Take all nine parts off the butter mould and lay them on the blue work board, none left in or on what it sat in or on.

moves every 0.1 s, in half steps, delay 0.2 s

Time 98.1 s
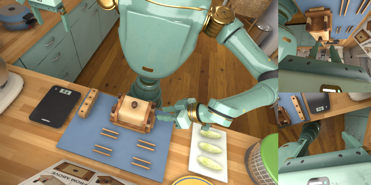C554 R424605403502600498404502529110e435528473 L537639326433568530448487416036e636603346

L514550499516476509500
L510538500512482506500
L506526500508488504500
L504512500504494502500
hold
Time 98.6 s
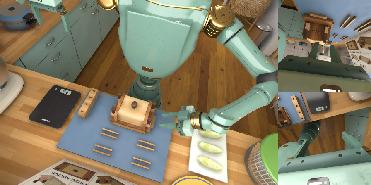C554 R424605403502600498404502529110e435528473 L541653326422558524470498405036e642610353

hold
hold
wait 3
R498502502498504496500e494514508
R496506502496508494500e483526515
R494510504492510490500e473536523
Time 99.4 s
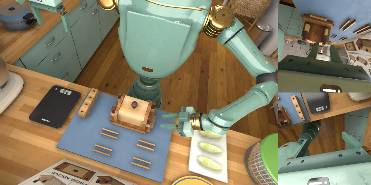C554 R424605403501600498404502529110e435528473 L541655325421557522472499404036e643611354

R494514502491514486500e465544527
R496520500491516484500e457556524
R498528496493516480500e451570522
R502532490493516478500e445582518
R509538484493516476500e442592510
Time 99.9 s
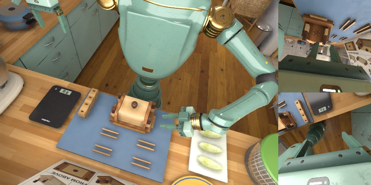C554 R423608404512599491409514539110e428539479 L541655326421557522472499404036e643611354

R515540475495512474500e440600498
R525544465497510472500e441606480
R536544453499506474500e443608462
R548540446503500476500e448604442
R558536438505496480500e453600420 L500500500
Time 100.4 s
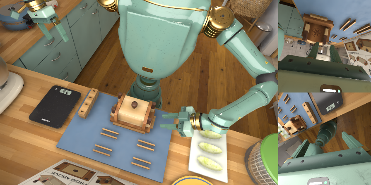C554 R426619398533593483421537548110e412564479 L541655326421557522472499404036e643612354

R567530434507492486500
R575522431508488492500e472570387 Le500500502
R579514433508486498500
R585506431508484506500e495530366
R582504437508484512500
